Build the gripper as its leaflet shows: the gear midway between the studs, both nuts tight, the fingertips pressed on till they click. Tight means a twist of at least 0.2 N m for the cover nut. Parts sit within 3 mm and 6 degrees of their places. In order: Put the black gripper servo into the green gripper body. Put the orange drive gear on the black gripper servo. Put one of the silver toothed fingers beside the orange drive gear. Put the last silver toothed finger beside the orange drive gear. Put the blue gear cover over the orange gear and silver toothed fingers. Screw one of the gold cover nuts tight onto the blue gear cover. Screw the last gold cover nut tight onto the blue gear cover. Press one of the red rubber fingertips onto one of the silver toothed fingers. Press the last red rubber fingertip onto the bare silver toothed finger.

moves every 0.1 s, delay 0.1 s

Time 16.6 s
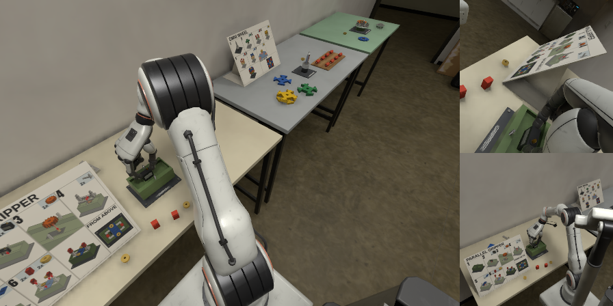C548 R422665374501600500435500424018t521540676i521595677m509564589r485561579l469559572e480548324

hold
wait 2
R500501500
R500503500
R500505500
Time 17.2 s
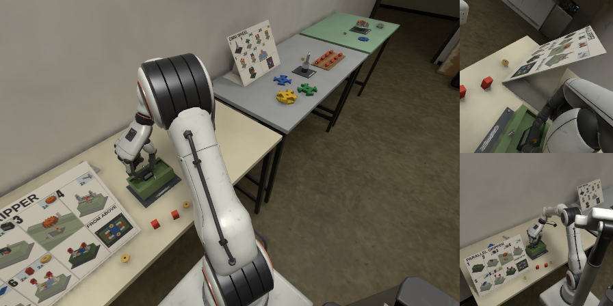C548 R422665375501600499435500424018t522540676i521595677m509564589r485561579l469559572e479548325

R500499499
Rt500523494
hold
R501500500
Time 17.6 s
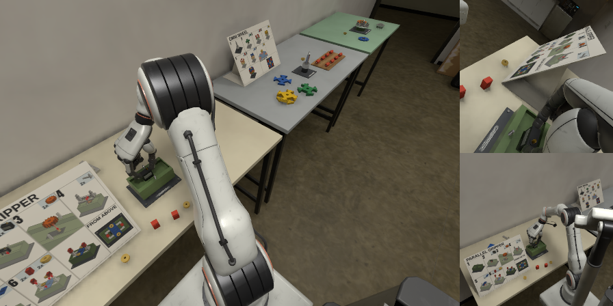C548 R422665374501600499435500424018t521539676i521594677m509564589r485561579l469559572e480548324

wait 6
R501499500
hold
R501498499
R502498499
